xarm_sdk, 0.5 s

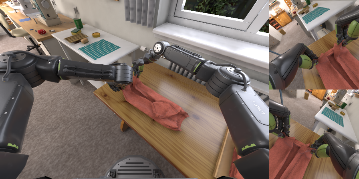R 600 -13 75, -18 14 -97, 61 79 0, 0, tips 12 39 125, 24 47 125, 2 51 128, -13 47 122, -28 49 109. L 499 70 76, 15 -16 -98, -73 -69 0, 0, tips 16 -38 125, 22 -53 126, 4 -50 126, -13 -47 122, -28 -49 109. Base. Head 0 49. Camera 102 0 510, 66 0 -75, 0 -100 0
right.set_servo_cartesian([599.7, -13.4, 74.8, -179.8, -13.1, 142.1])
right.set_gripper_position(0)
right.move_thumb(12.4, 38.7, 125.1)
right.move_index(24.3, 47.0, 124.6)
right.move_middle(2.4, 50.9, 127.6)
right.move_ring(-12.8, 47.1, 121.7)
right.move_little(-27.5, 49.2, 108.7)
left.set_servo_cartesian([499.3, 69.9, 75.9, -179.9, -12.6, -46.7])
left.set_gripper_position(0)
left.move_thumb(16.3, -38.4, 124.7)
left.move_index(21.6, -53.2, 126.4)
left.move_middle(4.0, -50.1, 125.6)
left.move_ring(-12.8, -47.3, 121.9)
left.move_little(-27.9, -48.8, 109.3)
base.move(0.0, 0.0, 0.0)
head.move(-0.1, 48.8)

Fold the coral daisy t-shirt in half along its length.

right.set_servo_cartesian([580.9, -37.5, 104.2, -180.4, -13.3, 142.2])
right.move_thumb(17.3, 62.4, 115.4)
right.move_index(19.6, 37.2, 120.4)
right.move_middle(4.4, 40.8, 122.5)
right.move_ring(-12.8, 47.9, 121.7)
left.set_servo_cartesian([479.6, 45.1, 104.5, -179.8, -12.6, -46.6])
left.move_thumb(17.5, -59.9, 116.0)
left.move_index(19.8, -37.5, 120.9)
left.move_middle(4.0, -44.5, 122.9)
left.move_ring(-12.8, -47.5, 121.8)
left.move_little(-27.8, -49.6, 109.2)
base.move(0.0, 0.1, 0.0)
